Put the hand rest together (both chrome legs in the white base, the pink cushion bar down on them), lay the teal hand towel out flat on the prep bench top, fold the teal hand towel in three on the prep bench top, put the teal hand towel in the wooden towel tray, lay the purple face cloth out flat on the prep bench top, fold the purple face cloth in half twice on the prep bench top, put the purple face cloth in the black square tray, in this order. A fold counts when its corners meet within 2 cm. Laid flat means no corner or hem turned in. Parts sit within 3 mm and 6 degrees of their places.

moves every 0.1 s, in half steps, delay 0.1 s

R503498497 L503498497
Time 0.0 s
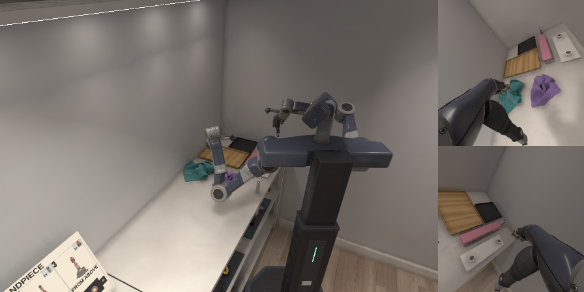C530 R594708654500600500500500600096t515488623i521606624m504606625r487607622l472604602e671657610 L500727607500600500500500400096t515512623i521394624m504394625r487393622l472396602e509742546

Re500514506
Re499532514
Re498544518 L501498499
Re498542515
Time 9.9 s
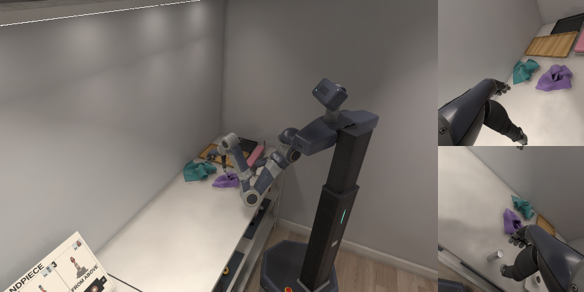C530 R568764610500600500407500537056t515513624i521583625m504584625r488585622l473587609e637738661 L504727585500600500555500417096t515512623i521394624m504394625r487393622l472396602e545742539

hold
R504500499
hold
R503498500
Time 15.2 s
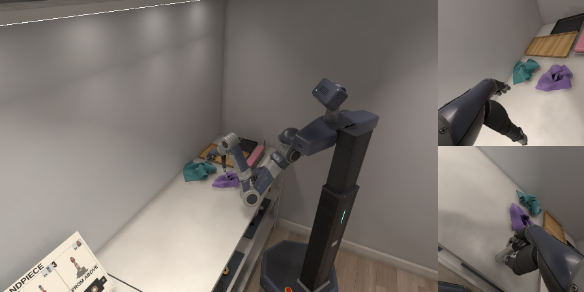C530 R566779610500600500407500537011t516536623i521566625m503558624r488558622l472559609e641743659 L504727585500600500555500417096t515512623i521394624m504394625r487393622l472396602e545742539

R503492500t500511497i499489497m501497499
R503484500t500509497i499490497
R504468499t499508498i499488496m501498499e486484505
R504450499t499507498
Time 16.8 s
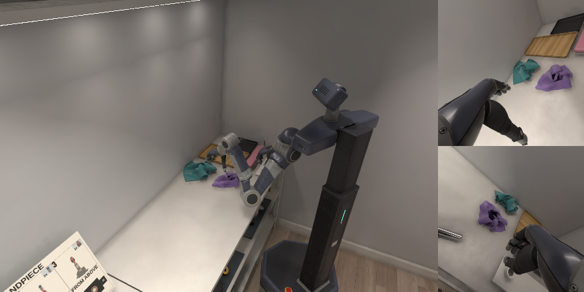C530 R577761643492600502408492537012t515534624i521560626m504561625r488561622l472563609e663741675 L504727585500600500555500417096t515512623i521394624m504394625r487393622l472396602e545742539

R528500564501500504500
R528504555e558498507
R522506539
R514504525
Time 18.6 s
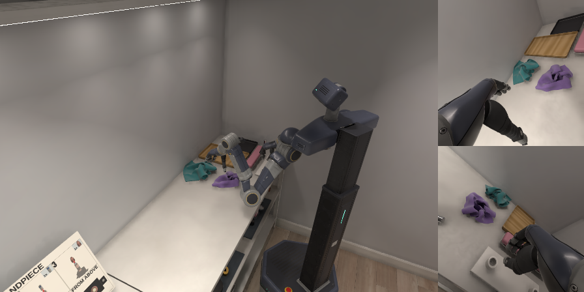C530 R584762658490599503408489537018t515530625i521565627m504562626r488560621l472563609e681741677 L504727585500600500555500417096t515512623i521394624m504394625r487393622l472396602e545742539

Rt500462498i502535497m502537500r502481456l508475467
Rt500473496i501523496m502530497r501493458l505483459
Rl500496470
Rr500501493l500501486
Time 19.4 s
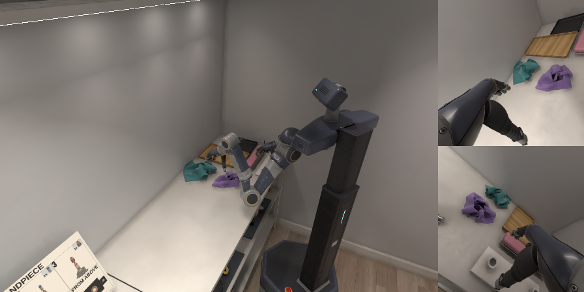C530 R583762658490599503408489537094t515493624i523602625m506603625r490540567l479539561e681741677 L504727585500600500555500417096t515512623i521394624m504394625r487393622l472396602e545742539

R485500465500496497500t500512500i500489500m500488500
R476502452500494497500t500513500i500490500m500488500
R469506439500494497500t500508500i500490500m500488500e439494498
R464508430499492496500t500507500i500490500m500490500
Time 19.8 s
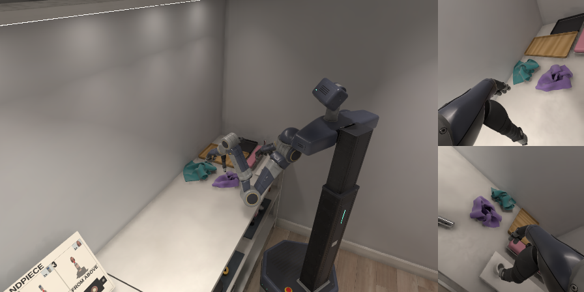C530 R579763650491600503406491534061t515511624i523586626m506586625r490540566l479539560e674741676 L504727585500600500555500417096t515512623i521394624m504394625r487393622l472396602e545742539

R460506429499492496500i500496500m500495500
R458504427499492496500t501500500i500500499m500499500
R461504427499492496500t501512499i500495499m500494499r500500498l500500498e426486481
R464504427499492496500t500499500i500499500m500499500r500501500l501500500
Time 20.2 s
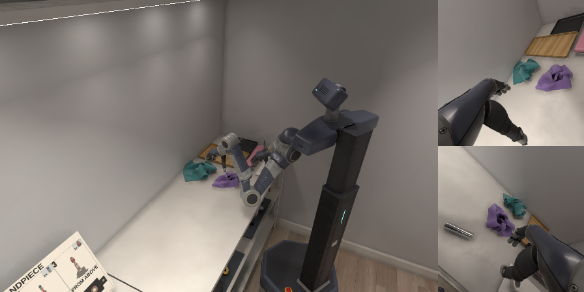C530 R569765634496600502404495528051t515514624i523580625m506580625r490540566l479539560e657740673 L504727585500600500555500417096t515512623i521394624m504394625r487393622l472396602e545742539

R465504432500492497500t500511499i500493500m500494499r500500499l501500499
R464506433500492497500t500495500i500501500m500502500r500500501l500500501
R465510432500492497500e442484466
R468516432499494499500
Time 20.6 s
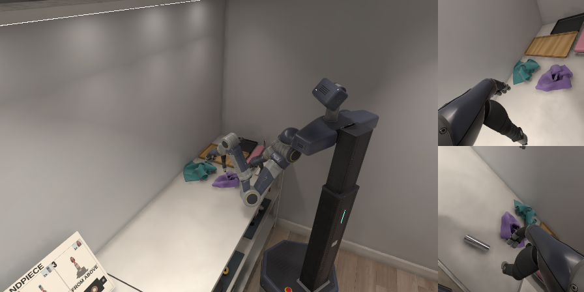C530 R561766618499600501403499522042t515520624i523576625m506576625r490540566l479539559e642737667 L504727585500600500555500417096t515512623i521394624m504394625r487393622l472396602e545742539

R471530438499496499500
R470540446499496501500
R473540455499496501500
R476536465
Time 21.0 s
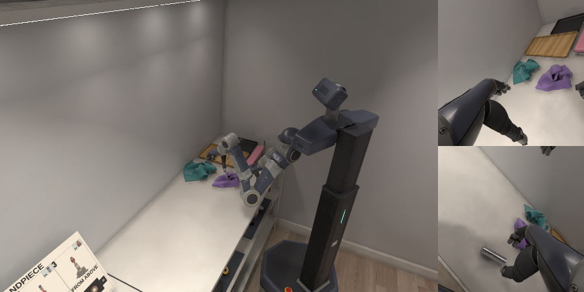C530 R553774605500600501402500519048t515515624i523578625m506578625r490540566l478539560e633735658 L504727585500600500555500417096t515512623i521394624m504394625r487393622l472396602e545742539

R484526477500498503500e485498484
R492516485
hold
R503500497500500500500
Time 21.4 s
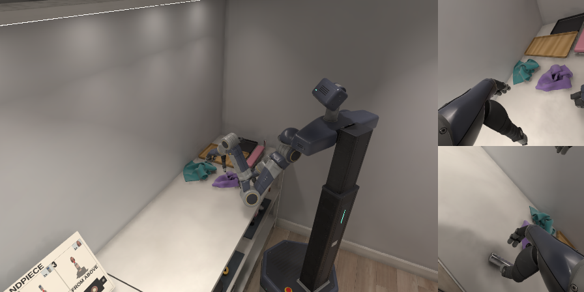C530 R550779600500600501402499518048t515515624i523578625m506578625r490540566l478539560e630735654 L504727585500600500555500417096t515512623i521394624m504394625r487393622l472396602e545742539

hold
hold
R504502502t500505500i500495500m500496500
R506508500500498500500
R508516500t500505500m500496500
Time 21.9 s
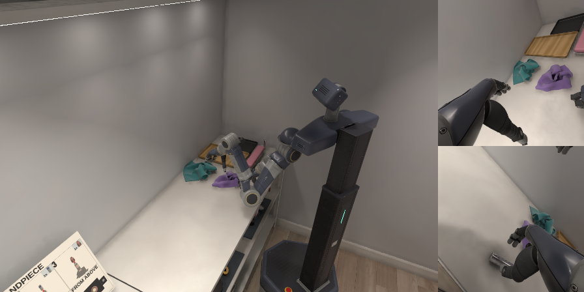C530 R550779600500600501402500518047t515516624i523577625m506578625r490540566l478539560e630736654 L504727585500600500555500417096t515512623i521394624m504394625r487393622l472396602e545742539

R511522501t500504500
R511528501t501518497i499492499m500492498r500500498l501500498
R510532502500498500500t500504500i500498500m500498500r500500499l501500500
R506530500t501516496i499491498m500491498r500501498l501500498
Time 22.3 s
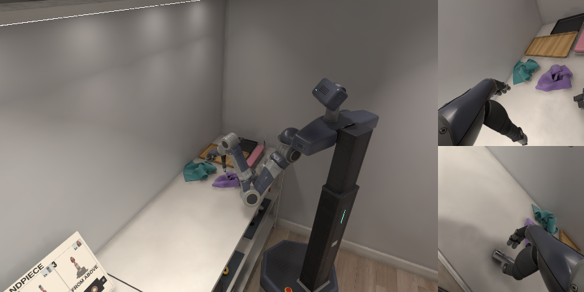C530 R551784601500600501401500517032t516524624i523572625m506572625r490540566l478539560e632738654 L504727585500600500555500417096t515512623i521394624m504394625r487393622l472396602e545742539

R504526499t499491502i501503501m500503502r500500501l500500501
R504518499m500503501
R503512500t499488502
hold
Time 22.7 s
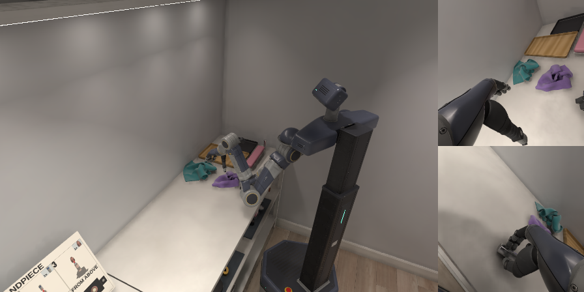C530 R552790601500600501401500516029t515526624i523570625m506571625r490540565l479539559e634740653 L504727585500600500555500417096t515512623i521394624m504394625r487393622l472396602e545742539

R501500499i500501500
hold
hold
Rt500501500i500498500m500499500
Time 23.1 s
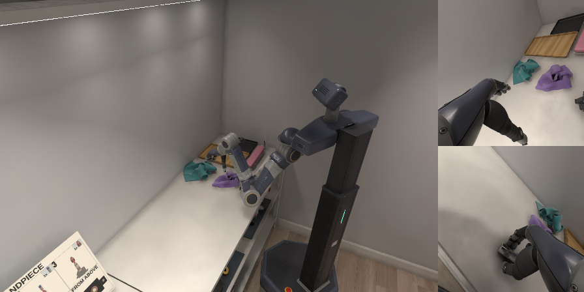C530 R552791601500600501401500516036t515521624i524572626m506572625r490540566l479539560e634740653 L504727585500600500555500417096t515512623i521394624m504394625r487393622l472396602e545742539

Rt500505500i500494500m500495500
hold
Rt500505500i500494500m500495500
Rt500504500i500494500m500495500
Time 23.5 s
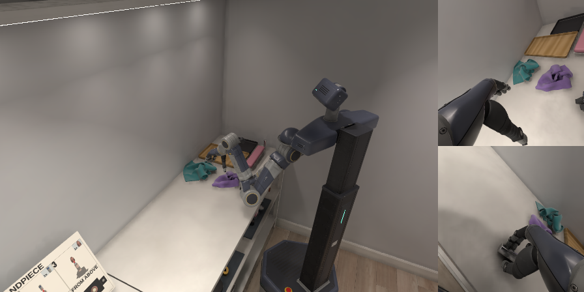C530 R552791601500600501401500516028t515525624i524568626m506568625r490540566l479539560e634740653 L504727585500600500555500417096t515512623i521394624m504394625r487393622l472396602e545742539

Rt500504500i500494500m500495500
Rt500504500i500494500m500495500
Rt500499500i500499500m500495500
Rm500498500
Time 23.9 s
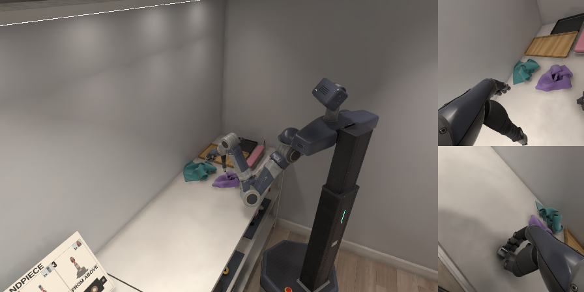C530 R552791601500600501401500516019t515528625i524562626m506563625r490540566l479539560e634740653 L504727585500600500555500417096t515512623i521394624m504394625r487393622l472396602e545742539

Rt500506499i499496499m500499499l500500499
Rt501512497i499493498m500498498r500500497l500500498
Rt501513497m500497498l501500497
Ri499493498m500495498r500500497
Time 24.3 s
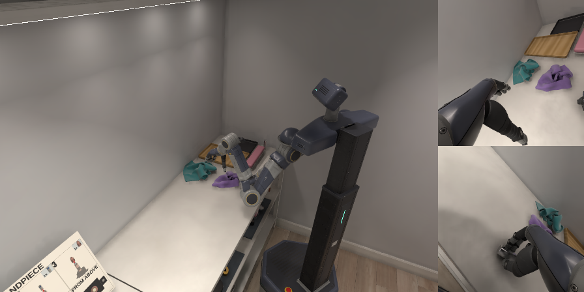C530 R552791601500600501401500516018t515528624i524561626m506562625r490540565l478539559e634740653 L504727585500600500555500417096t515512623i521394624m504394625r487393622l472396602e545742539

Rr500500497l501501497
Rr500500497
R503496500r500500497l500500498
R503490500r500500497l500500498
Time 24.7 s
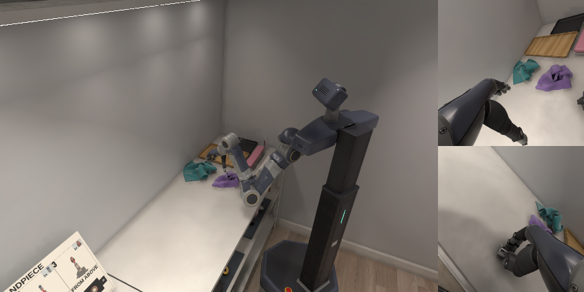C530 R552791601500600501401500516017t515529624i524560626m507562625r490540561l479540555e634740653 L504727585500600500555500417096t515512623i521394624m504394625r487393622l472396602e545742539

R503482500
R503476500r500501498l500501498e491488505
R504474499
R501474499
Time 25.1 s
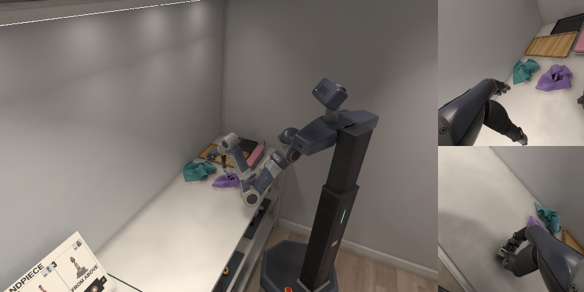C530 R552788601500600501401500516017t515529624i524560626m507562625r490540558l479540553e633739654 L504727585500600500555500417096t515512623i521394624m504394625r487393622l472396602e545742539

R500476497r500501499l500501499
R502482496
R504488499
R503492500t502511498r499501499l500501499
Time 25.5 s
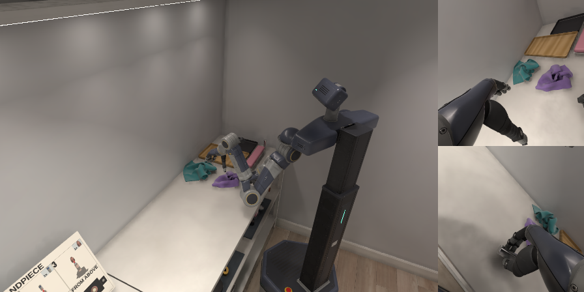C530 R552783600500600500401500516017t515529624i524560626m507562625r490541557l478541552e632738654 L504727585500600500555500417096t515512623i521394624m504394625r487393622l472396602e545742539

hold
hold
R503498500
hold
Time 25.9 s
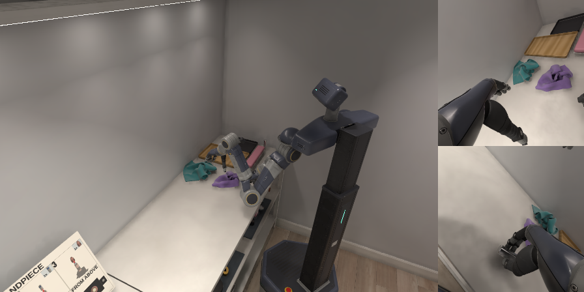C530 R552782600500600500401500516017t515529625i524560626m507562625r490542556l478542551e632737654 L504727585500600500555500417096t515512623i521394624m504394625r487393622l472396602e545742539

R504496502499502501500
R505492506496502501500 L503500500e502498490
R509482513491504502500 L504500502500502500500
R513470520487508504500 L506500503500504500500e502496487
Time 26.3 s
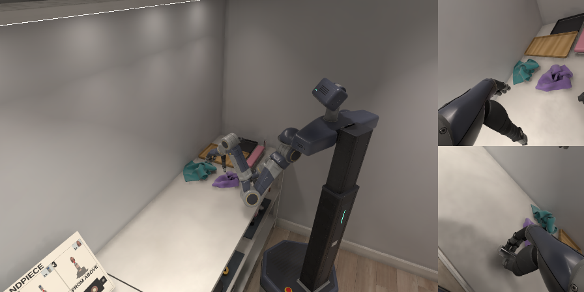C530 R552781601499600498401500517017t515529625i524560626m507562625r490542556l478542551e633738655 L504727585500600500555500416096t515512623i521394624m504394625r487393622l472396602e545742538

R518464529481512503500 L508504509500506500500e507496483
R524462538478512506500 L513508515501506501500e509498481
R525468540477512507500 L516510518500508503500e509500483
R521478532478514509500 L516510515500512500500
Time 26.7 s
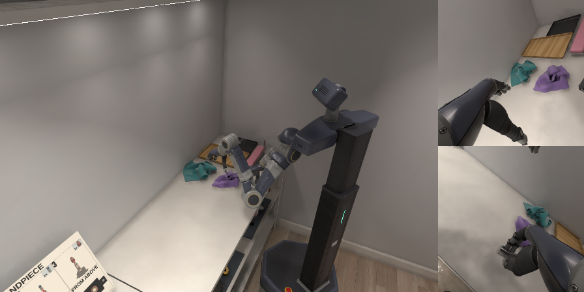C530 R556774608495599484403499526017t515529625i524560626m507562625r490542556l478542551e641741660 L506729588500600500551501414096t515512623i521394624m504394625r487393622l472396602e546741535

R517484528480514510500 L513510515500512500500e506498492
R517486528478512512500 L512512516500512500500
R518486529477512510500e558524504 L513512515500514500500e504502496
R520486531477514510500 L516512518500514500500
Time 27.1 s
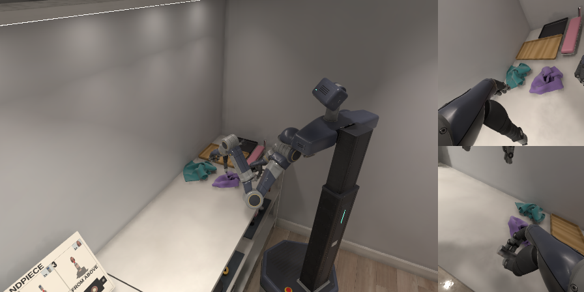C530 R559770614484594468407496536017t515529625i524560626m507562625r490542556l478542551e653747662 L508731592500600500542500409096t515512623i521394624m504394625r487393622l472396602e547741533

R518486532478514512500t503511497m499496499r500501499 L517512519500514500500
R520488531480514510500 L517512522500514500500
R520488531480512510500 L517512522501512501500
R521488532478512512500 L516512521501512501500
